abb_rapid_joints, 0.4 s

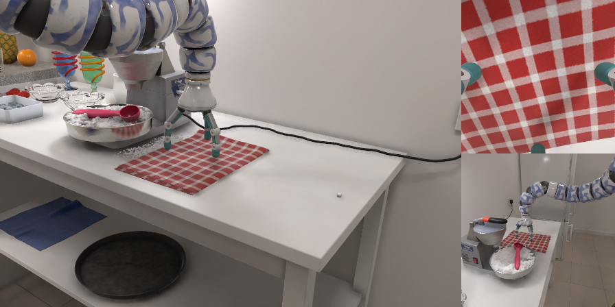R joints -12 4 23 23 46 -35 57, 650 -281 43, -1 0 -100, 71 -70 -1, 125, tips 0 -71 146, 61 35 146, -61 35 146. Torso joints 834. Camera -137 -893 406, 78 51 -36, 56 -83 3
MoveAbsJ [-11.6,4.4,22.7,22.9,45.7,-34.8,57.4], vmax, fine, tool0;
g_MoveTo 125.1;
Set_thumb [0.0,-70.5,146.3];
Set_index [61.2,35.1,146.3];
Set_middle [-61.0,35.4,146.5];
Set_torso [833.8];

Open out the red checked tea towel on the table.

MoveAbsJ [-13.3,4.2,22.4,21.9,44.4,-33.7,56.3], vmax, fine, tool0;
g_MoveTo 125.6;
Set_thumb [0.0,-71.2,146.9];
Set_index [61.5,35.3,146.2];
Set_middle [-61.3,35.6,146.4];
